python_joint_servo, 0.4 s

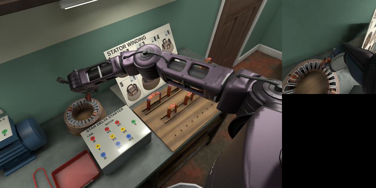R joints 88 16 -112 51 65 -73 132, 681 -177 121, 30 14 -94, 17 -98 -9, 0, tips 14 30 104, 14 45 105, 6 37 58, -8 34 51, -18 34 47. Torso joints 682. Base. Camera 196 145 674, 34 -58 -74, -88 -47 -4
arm.servo_j([1.536, 0.278, -1.955, 0.890, 1.137, -1.280, 2.309])
arm.gripper.move(0.000)
arm.move_thumb(0.014, 0.030, 0.104)
arm.move_index(0.014, 0.045, 0.105)
arm.move_middle(0.006, 0.037, 0.058)
arm.move_ring(-0.008, 0.034, 0.051)
arm.move_little(-0.018, 0.034, 0.047)
torso.move(0.682)
base.move(0.000, 0.000, 0.000)

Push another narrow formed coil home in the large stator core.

arm.servo_j([1.509, 0.196, -1.938, 0.705, 1.187, -1.304, 2.179])
arm.move_thumb(0.015, 0.034, 0.103)
arm.move_index(0.014, 0.043, 0.105)
base.move(0.000, 0.000, -0.001)
